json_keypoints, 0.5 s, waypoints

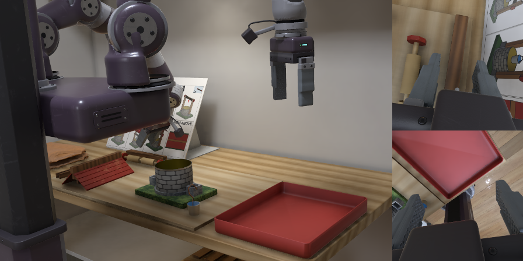R 312 -371 294, 0 0 -100, -49 -87 0, 94. L 530 337 71, 2 67 -74, 100 -2 1, 44. Base. Camera -570 -891 460, 72 65 -22, 66 -75 -7
{"right": {"points": [312.2, -370.7, 414.4, 339.7, -321.3, 294.2, 283.9, -420.7, 294.6]}, "left": {"points": [527.3, 257.0, 159.9, 561.7, 336.4, 70.9, 498.0, 337.9, 70.4]}, "base": [0.0, 0.0, 0.000]}

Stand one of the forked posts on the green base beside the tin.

{"right": {"points": [312.3, -370.8, 414.4, 339.8, -321.3, 294.2, 284.0, -420.7, 294.6]}, "left": {"points": [528.2, 263.2, 116.3, 561.3, 343.5, 27.5, 497.5, 344.4, 27.5]}, "base": [-0.1, 0.0, 0.000]}
